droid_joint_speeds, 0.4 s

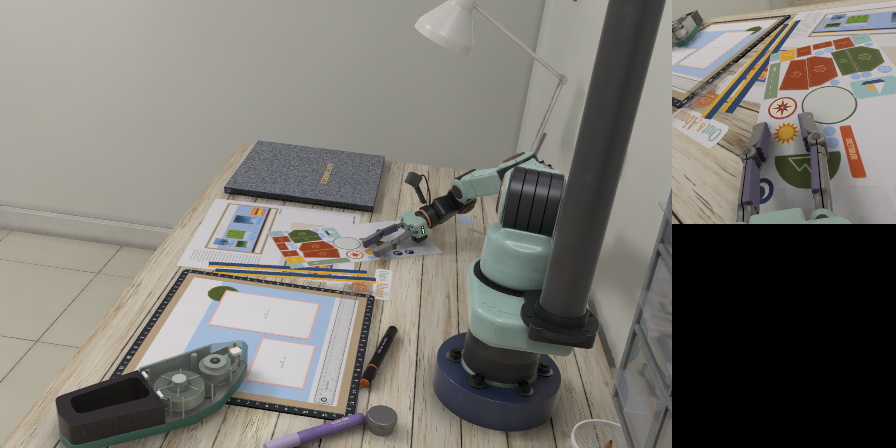R joints 100 100 56 40 24 88 35, 200 -386 13, 75 56 -34, 60 -80 0, 28. Camera 157 891 637, 9 -90 -42, -99 -13 8

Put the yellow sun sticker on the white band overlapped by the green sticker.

[0.28, 0.02, 0.23, 0.40, 0.12, -0.40, 0.01, 0.71]
